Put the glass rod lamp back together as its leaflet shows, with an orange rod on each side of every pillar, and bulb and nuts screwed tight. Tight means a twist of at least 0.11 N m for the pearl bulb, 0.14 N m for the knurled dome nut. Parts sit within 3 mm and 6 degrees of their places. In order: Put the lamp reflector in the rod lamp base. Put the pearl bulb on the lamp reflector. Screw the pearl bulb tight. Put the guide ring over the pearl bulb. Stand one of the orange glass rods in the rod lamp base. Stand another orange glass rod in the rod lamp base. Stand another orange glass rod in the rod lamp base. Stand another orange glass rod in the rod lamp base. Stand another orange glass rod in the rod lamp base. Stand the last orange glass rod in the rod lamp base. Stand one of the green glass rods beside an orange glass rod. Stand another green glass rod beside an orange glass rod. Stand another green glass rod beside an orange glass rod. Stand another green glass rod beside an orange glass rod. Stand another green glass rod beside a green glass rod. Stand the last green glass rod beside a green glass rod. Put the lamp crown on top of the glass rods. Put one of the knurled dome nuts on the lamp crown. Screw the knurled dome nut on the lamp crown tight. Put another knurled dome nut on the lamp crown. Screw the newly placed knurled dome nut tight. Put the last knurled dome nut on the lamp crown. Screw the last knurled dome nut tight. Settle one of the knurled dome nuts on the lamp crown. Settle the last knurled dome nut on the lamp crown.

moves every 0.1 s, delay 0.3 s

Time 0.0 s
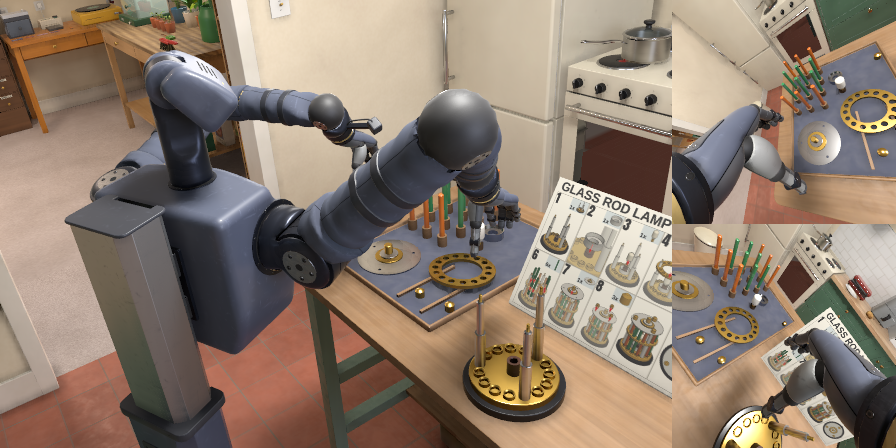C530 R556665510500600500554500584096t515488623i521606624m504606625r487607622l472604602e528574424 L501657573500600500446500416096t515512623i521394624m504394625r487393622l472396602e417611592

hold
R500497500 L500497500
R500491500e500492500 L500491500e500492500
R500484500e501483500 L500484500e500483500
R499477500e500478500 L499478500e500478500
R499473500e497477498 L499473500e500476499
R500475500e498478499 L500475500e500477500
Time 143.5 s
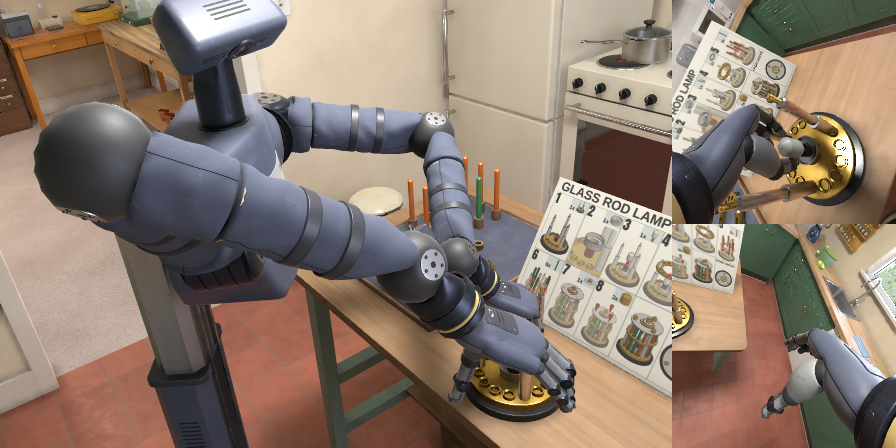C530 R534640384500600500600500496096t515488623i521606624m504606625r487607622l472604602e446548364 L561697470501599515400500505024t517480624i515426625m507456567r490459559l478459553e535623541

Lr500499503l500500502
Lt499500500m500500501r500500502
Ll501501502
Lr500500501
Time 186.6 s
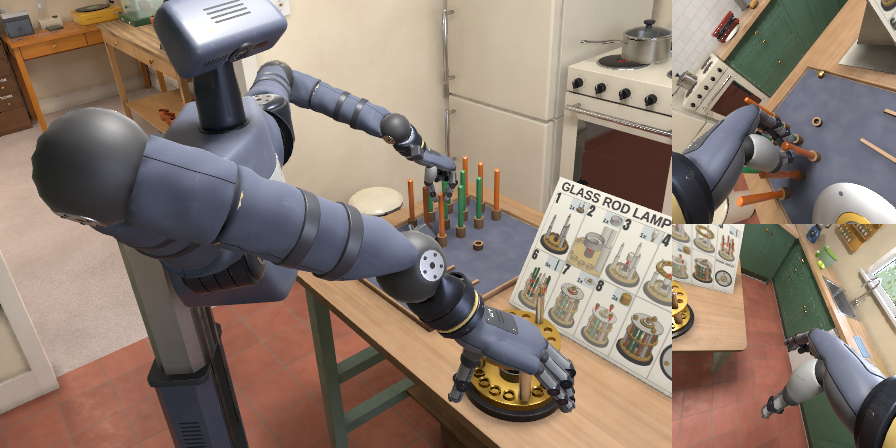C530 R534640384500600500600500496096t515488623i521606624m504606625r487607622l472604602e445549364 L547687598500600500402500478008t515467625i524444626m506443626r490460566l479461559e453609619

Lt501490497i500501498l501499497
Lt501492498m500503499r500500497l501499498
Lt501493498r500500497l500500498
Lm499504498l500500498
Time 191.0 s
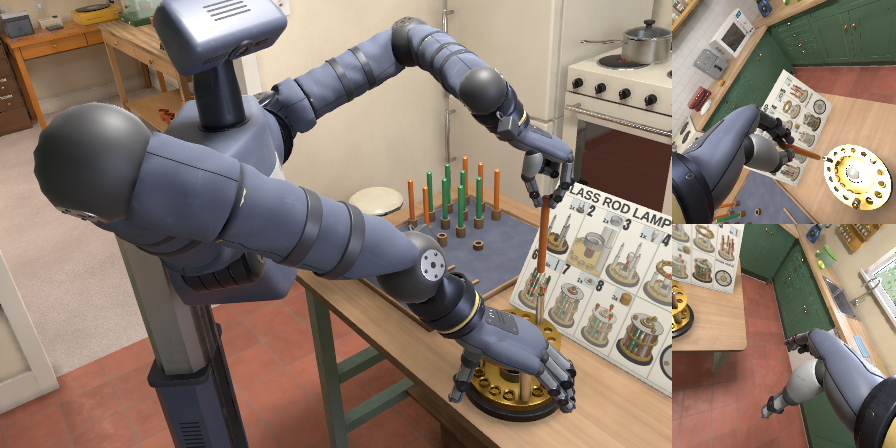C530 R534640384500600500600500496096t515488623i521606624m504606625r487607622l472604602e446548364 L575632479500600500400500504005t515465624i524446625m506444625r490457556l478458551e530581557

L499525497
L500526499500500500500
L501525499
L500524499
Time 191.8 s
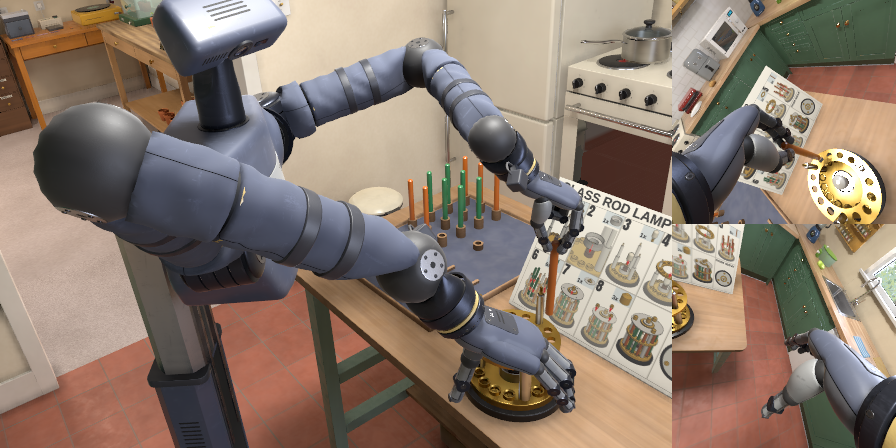C530 R534640384500600500600500496096t515488623i521606624m504606625r487607622l472604602e446548364 L576651473500600500400500505005t515465624i524446625m506444625r490457556l478458551e533590553

L500502500
hold
hold
hold
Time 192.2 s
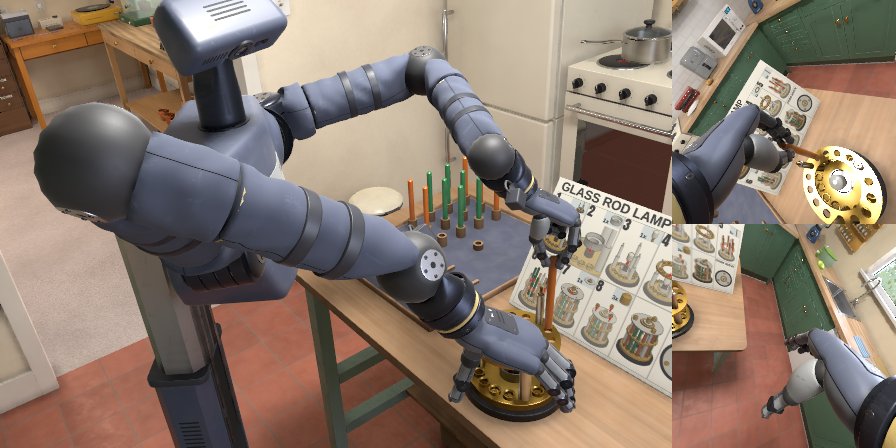C530 R534640384500600500600500496096t515488623i521606624m504606625r487607622l472604602e446548364 L576657473501600500400501505005t515465624i524446625m506444625r489457556l478458551e534593552

hold
hold
hold
Lt499491497i499503499
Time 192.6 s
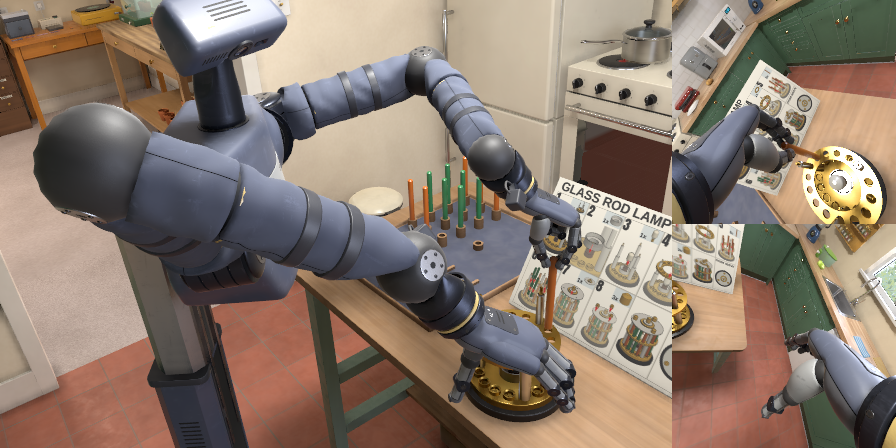C530 R534640384500600500600500496096t515488623i521606624m504606625r487607622l472604602e446548364 L576657473500600500400500505005t515465624i524446625m506444625r489457556l478458551e534593552

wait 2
L499501501501500500500
L499502501
L500503500501500499500
L500503500501500499500
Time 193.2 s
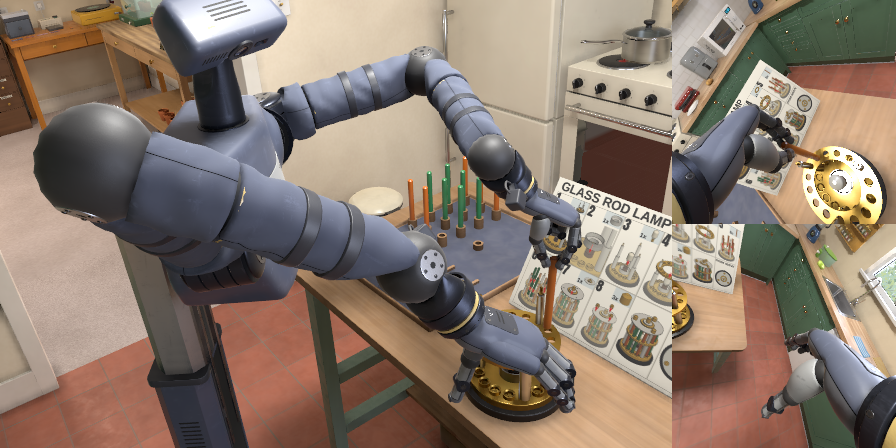C530 R534640384500600500600500496096t515488623i521606624m504606625r487607622l472604602e446548364 L576657473500600500400501505005t515465624i524445625m506444625r489457556l478458551e534593552

L500503501502499499500
L500502501
L500501500501500499500
hold
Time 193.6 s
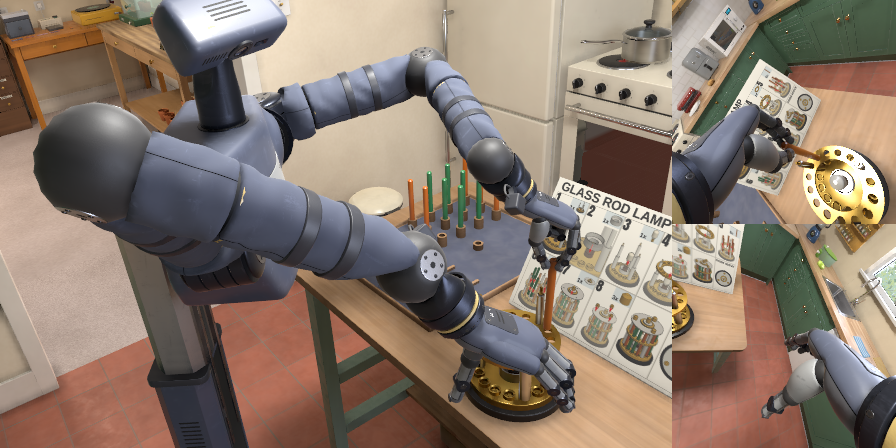C530 R534640384500600500600500496096t515488623i521606624m504606625r487607622l472604602e446548364 L576658473501600502400501505005t515465624i524445625m506444625r490457556l478458551e534593551

hold
hold
hold
L500501501499500500500
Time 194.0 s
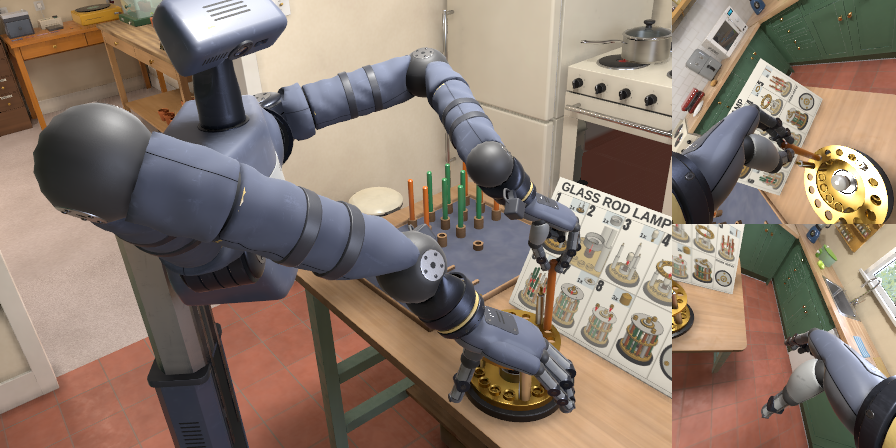C530 R534640384500600500600500496096t515488623i521606624m504606625r487607622l472604602e446548364 L576659473502600503400502505005t515465624i524445625m506444625r489457556l478458551e535594551

L499501500499500499500
L499502500
L500503501
L500503501
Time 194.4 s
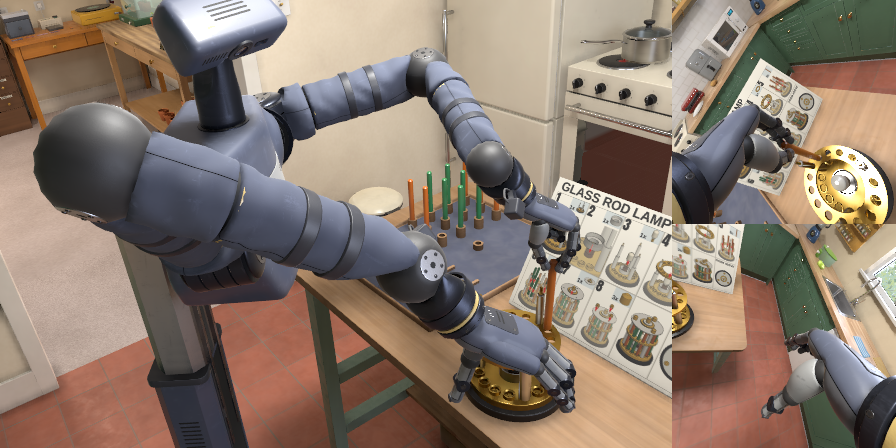C530 R534640384500600500600500496096t515488623i521606624m504606625r487607622l472604602e446548364 L576659473502600503400502505005t515465624i524445625m506444625r489457556l478458551e534594551

L500503501
L500504500
L500504500
L500504500
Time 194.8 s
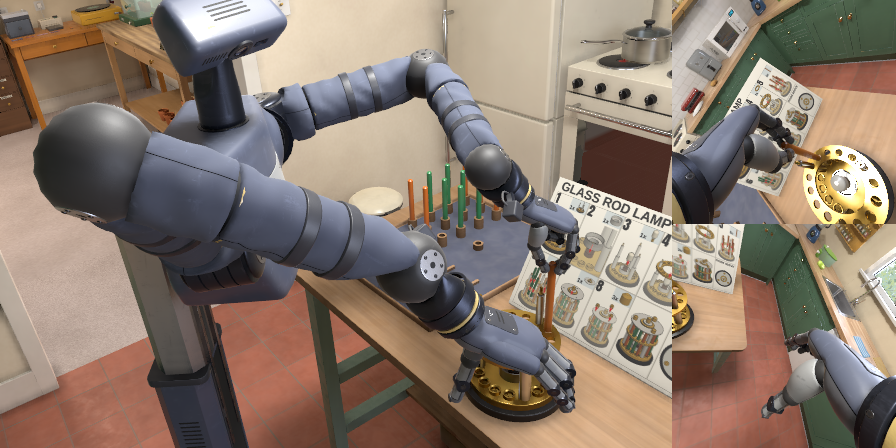C530 R534640384500600500600500496096t515488623i521606624m504606625r487607622l472604602e446548364 L576661473503600502400503505005t515465624i524445625m506444625r489457556l478458551e535595551

L500504501
hold
hold
hold
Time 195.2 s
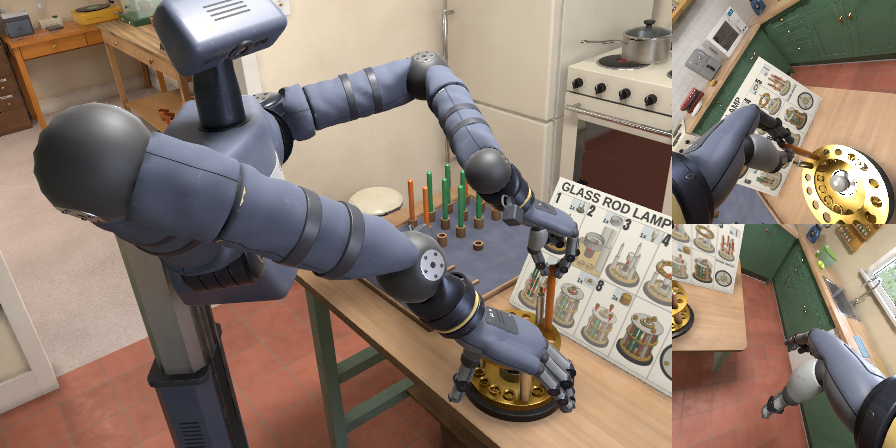C530 R534640384500600500600500496096t515488623i521606624m504606625r487607622l472604602e446548364 L576662473503600502400503505005t515465624i524445625m506444625r489457556l478458551e535596551

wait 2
L500505500
L499510500
L499512500
L499512499
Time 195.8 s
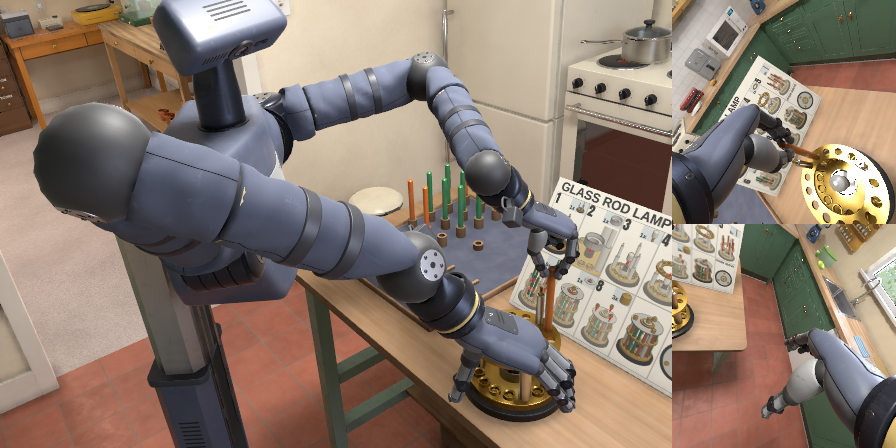C530 R534640384500600500600500496096t515488623i521606624m504606625r487607622l472604602e446548364 L576663473503600502400503505005t515465624i524445625m506444625r489457556l478458551e535596551

L500512499
L500512499500501499500
L500512500
L499512500t501491497
